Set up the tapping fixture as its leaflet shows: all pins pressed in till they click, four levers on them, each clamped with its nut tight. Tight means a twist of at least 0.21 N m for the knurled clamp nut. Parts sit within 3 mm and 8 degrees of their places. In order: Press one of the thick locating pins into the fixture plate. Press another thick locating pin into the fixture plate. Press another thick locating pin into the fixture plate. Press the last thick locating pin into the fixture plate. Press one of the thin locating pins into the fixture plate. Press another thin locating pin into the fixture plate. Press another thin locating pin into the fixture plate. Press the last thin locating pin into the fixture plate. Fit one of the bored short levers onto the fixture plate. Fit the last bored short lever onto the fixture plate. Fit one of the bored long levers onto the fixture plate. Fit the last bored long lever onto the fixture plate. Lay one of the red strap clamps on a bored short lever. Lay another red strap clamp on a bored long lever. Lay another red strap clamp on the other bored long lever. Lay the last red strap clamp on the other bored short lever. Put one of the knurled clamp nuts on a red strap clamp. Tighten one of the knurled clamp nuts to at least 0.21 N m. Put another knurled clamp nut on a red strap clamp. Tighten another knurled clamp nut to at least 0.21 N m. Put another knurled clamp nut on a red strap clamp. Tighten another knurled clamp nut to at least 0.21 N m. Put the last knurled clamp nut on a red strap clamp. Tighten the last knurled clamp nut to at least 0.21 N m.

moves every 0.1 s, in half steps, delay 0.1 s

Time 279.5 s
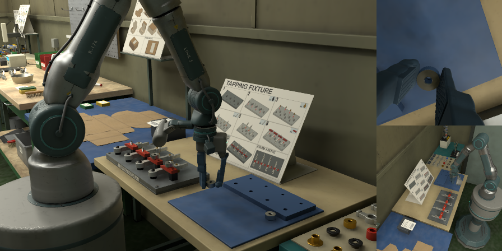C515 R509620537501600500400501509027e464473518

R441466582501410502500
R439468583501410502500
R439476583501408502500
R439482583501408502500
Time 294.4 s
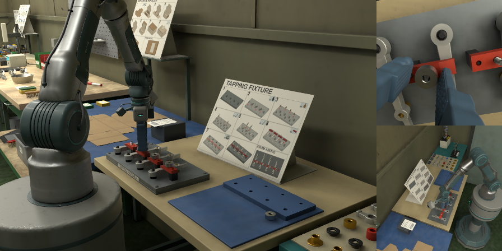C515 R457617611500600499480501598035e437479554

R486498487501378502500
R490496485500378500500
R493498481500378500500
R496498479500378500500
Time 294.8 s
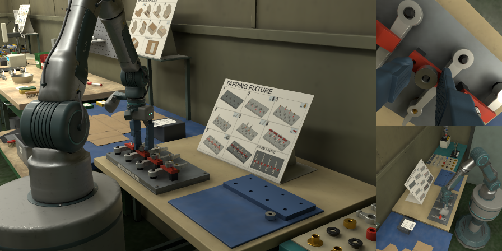C515 R454617609501600500411501546035e435478552

R501498479498378501500
R505496479498376501500
R507496483498376501500
R511498486500378500500
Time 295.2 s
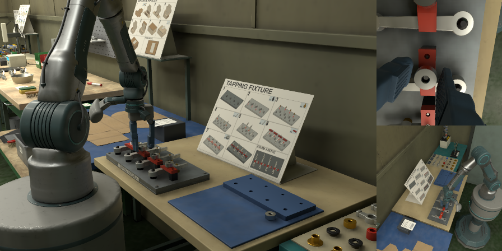C515 R453617605501600500409501459035e435476550

R513498486500378500500
R515498490500378500500
R517496494500378500500
R517498498499378498500
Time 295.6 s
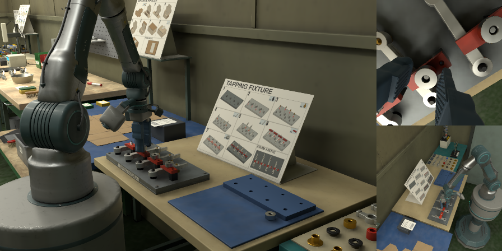C515 R456617603500600501475501403035e436476549

R516498501499376498500
R512500505499376498500
R509500509500386500465
R505498506500428500500
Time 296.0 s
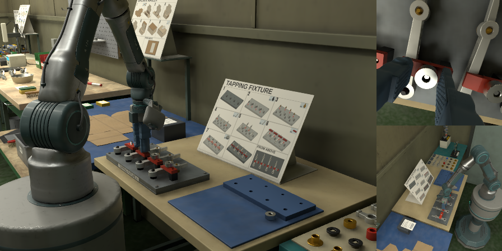C515 R459617604500600500560500420035e438477550

R503498501
R501498497502496499500
hold
hold
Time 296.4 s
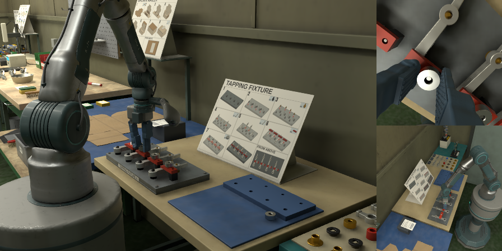C515 R460617605500600500583500444026e439477551

R496498493500552500500
R492498488500602500500
R488498490500624500500
R486498491500624500500
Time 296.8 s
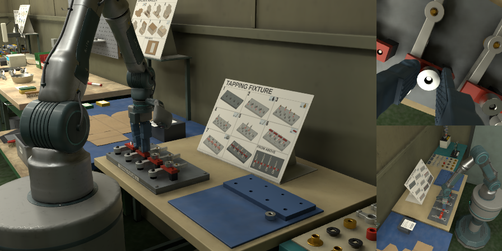C515 R459617604500600501559500419026e438477550

R487498496500622500500
R486498498501622502500
R487498500501622502500
R487498505501622502500
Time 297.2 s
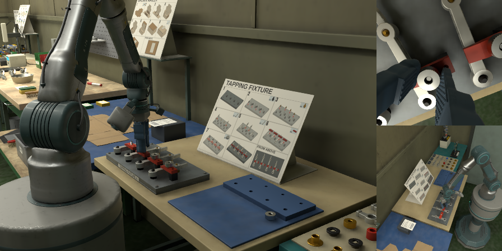C515 R456617604501600500473500404026e436476550

R490498507501624502500
R491498509503624501500
R494498510503622501500
R498498510503622501500
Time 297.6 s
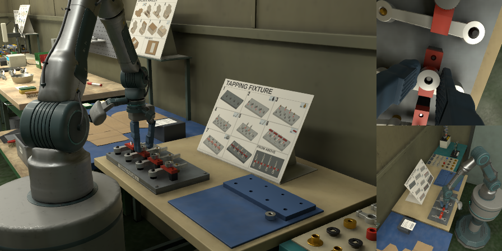C515 R454617606501600499408500461026e435477551

R501498511502622499500
R505498511502622499500
R507498510502622499500
R510498506501622497500
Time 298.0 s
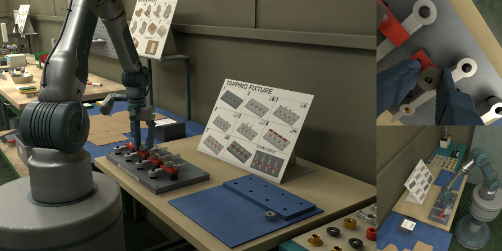C515 R454617609500600499412500548026e436478553

R512498505501622497500
R513498503501624497500
R513498500501622497500
R513498495500622496500
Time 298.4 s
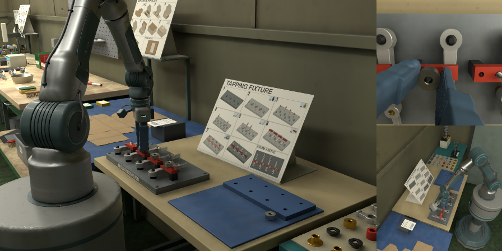C515 R457617610499600500483500598026e437479553

R514498493498622496500
R512498489499622498500
R509498486499622498500
R508498485497622499500
